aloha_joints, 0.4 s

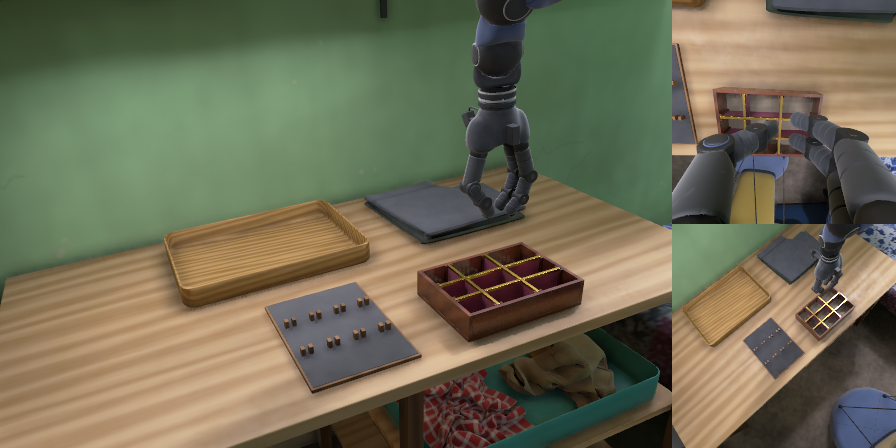R joints 120 14 -124 102 -62 23 -105, 750 -17 165, -1 -6 -100, 16 -99 6, 14, tips 0 -19 177, 15 18 178, -15 18 178. Torso joints 624. Camera -89 454 579, 89 -19 -43, -23 -97 -6
[2.095, 0.245, -2.173, 1.777, -1.087, 0.404, -1.833, 0.09, 0.000, -0.019, 0.177, 0.015, 0.018, 0.178, -0.015, 0.018, 0.178, 0.624]

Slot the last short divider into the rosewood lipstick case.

done
